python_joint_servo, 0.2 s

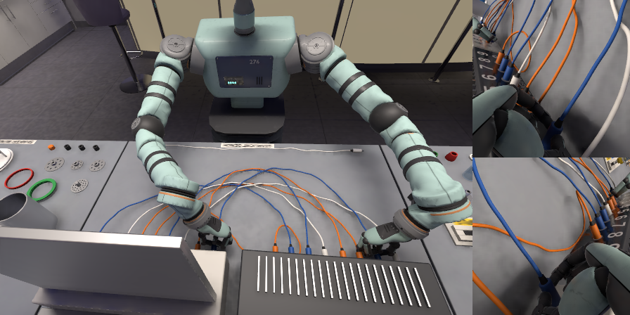R joints 77 25 -42 60 95 -88 -32, 648 -50 34, 30 -20 -93, 0 98 -21, 3, tips 15 27 91, 16 49 92, 6 38 53. L joints 63 52 -28 57 114 -96 -61, 645 345 35, 32 18 -93, -2 98 18, 3, tips 15 -27 91, 15 -49 92, 6 -37 53. Torso joints 209. Base. Camera 857 60 634, -65 -10 -75, -8 99 -6
right.servo_j([1.336, 0.434, -0.727, 1.042, 1.654, -1.533, -0.566])
right.gripper.move(0.003)
right.move_thumb(0.015, 0.027, 0.091)
right.move_index(0.016, 0.049, 0.092)
right.move_middle(0.006, 0.038, 0.053)
left.servo_j([1.104, 0.900, -0.491, 0.991, 1.996, -1.677, -1.063])
left.gripper.move(0.003)
left.move_thumb(0.015, -0.027, 0.091)
left.move_index(0.015, -0.049, 0.092)
left.move_middle(0.006, -0.037, 0.053)
torso.move(0.209)
base.move(0.000, 0.000, 0.000)

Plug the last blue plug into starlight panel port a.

right.gripper.move(0.000)
right.move_thumb(0.016, 0.032, 0.089)
right.move_index(0.016, 0.044, 0.089)
left.servo_j([1.119, 0.896, -0.497, 0.974, 2.003, -1.698, -1.062])
left.gripper.move(0.000)
left.move_thumb(0.015, -0.033, 0.087)
left.move_index(0.016, -0.042, 0.089)
